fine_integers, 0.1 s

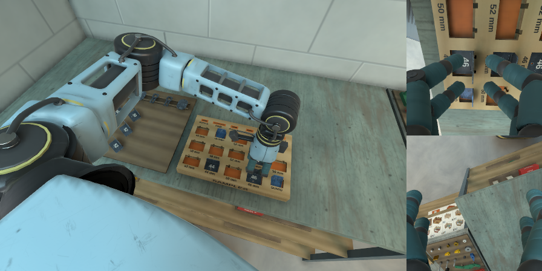R 333 -372 323, 0 0 -100, 0 100 0, 112, tips 19 -66 131, 19 66 131, -19 66 131, -19 -66 131. L 400 62 87, -3 -1 -100, 94 35 -3, 23, tips 18 20 131, 19 -19 131, -19 -19 131, -19 20 131. Base. Head 36 56. Camera 111 40 601, 45 33 -83, 59 -81 0
33269,-37208,32254,-5,-31390,-4,11170,1857,-6588,13114,1857,6572,13120,-1857,6571,13121,-1857,-6572,13120,40005,6214,8720,-17793,-25714,373,2288,1843,1980,13062,1857,-1928,13111,-1857,-1935,13062,-1857,1980,13071,0,0,0,6282,9764

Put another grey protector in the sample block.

33248,-37154,32263,-5,-31389,26,11170,1857,-6583,13117,1857,6567,13123,-1857,6567,13123,-1857,-6567,13123,38896,11047,9654,-18581,-25264,276,2318,1841,2024,13064,1857,-1938,13106,-1857,-2015,13058,-1857,1991,13065,-5,8,-3,6277,9763
